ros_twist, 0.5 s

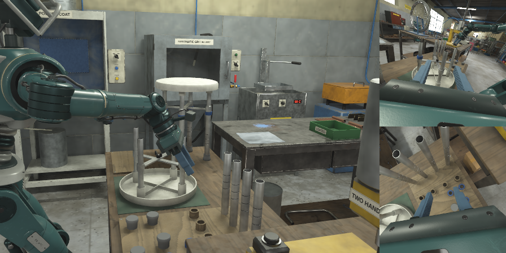R 378 -526 249, 41 -33 -85, -63 -78 0, 51. L 458 143 250, 12 -99 0, -99 -12 0, 56. Base. Camera -176 -1268 607, 58 78 -25, 81 -59 2

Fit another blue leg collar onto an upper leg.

right_twist: {linear: {x: -0.015, y: -0.032, z: -0.177}, angular: {x: 0.00, y: 0.00, z: -0.02}}
right_gripper: {position: 0.051}
left_twist: {linear: {x: 0.000, y: 0.000, z: 0.000}, angular: {x: 0.00, y: 0.00, z: 0.00}}
left_gripper: {position: 0.056}
cmd_vel: {linear: {x: 0.000, y: 0.000}, angular: {z: 0.000}}
